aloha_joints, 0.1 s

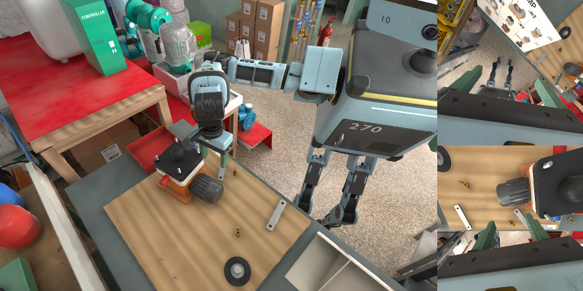R joints 69 94 -35 112 98 -101 37, 356 -510 210, 0 0 -100, -30 -96 0, 62. L joints 150 0 -81 59 121 -115 69, 432 -20 479, 0 0 -100, 0 -100 0, 110. Torso joints 448. Base. Camera 782 -348 772, -64 -22 -74, -28 96 -3
[2.615, 0.006, -1.419, 1.031, 2.114, -2.005, 1.202, 1.00, 1.206, 1.640, -0.606, 1.950, 1.702, -1.758, 0.648, 0.57, 0.448, 0.000, 0.000, 0.000]

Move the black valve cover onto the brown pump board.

[2.615, 0.006, -1.419, 1.031, 2.113, -2.005, 1.202, 1.00, 1.206, 1.679, -0.591, 1.809, 1.700, -1.784, 0.483, 0.57, 0.448, 0.000, 0.000, 0.000]
